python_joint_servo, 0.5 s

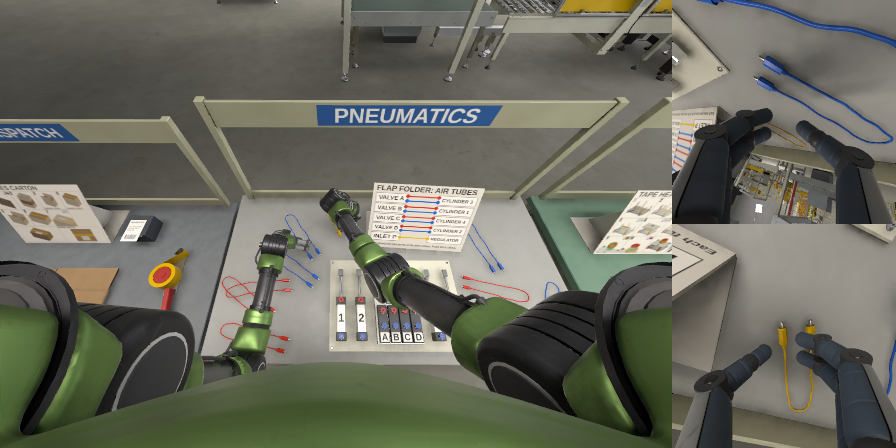R joints -26 27 54 -40 -84 -84, 598 -51 62, 0 0 -100, -42 91 0, 26, tips 0 -22 146, 12 21 147, -12 21 147. L joints -5 -11 102 -13 -54 -100, 505 140 85, 33 -50 -80, 55 79 -26, 26, tips 0 22 145, 12 -21 146, -12 -21 146. Torso joints 798. Base. Head 0 60. Camera 100 1 937, 50 0 -87, 0 -100 0
right.servo_j([-0.447, 0.476, 0.947, -0.703, -1.462, -1.463])
right.gripper.move(0.026)
right.move_thumb(0.000, -0.022, 0.146)
right.move_index(0.012, 0.021, 0.147)
right.move_middle(-0.012, 0.021, 0.147)
left.servo_j([-0.082, -0.184, 1.774, -0.219, -0.950, -1.743])
left.gripper.move(0.026)
left.move_thumb(0.000, 0.022, 0.145)
left.move_index(0.012, -0.021, 0.146)
left.move_middle(-0.012, -0.021, 0.146)
torso.move(0.798)
base.move(0.000, 0.000, 0.000)
head.move(0.002, 1.046)

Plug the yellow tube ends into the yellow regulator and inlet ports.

right.servo_j([-0.445, 0.527, 0.763, -0.717, -1.361, -1.378])
left.servo_j([-0.081, -0.182, 1.771, -0.219, -0.949, -1.744])
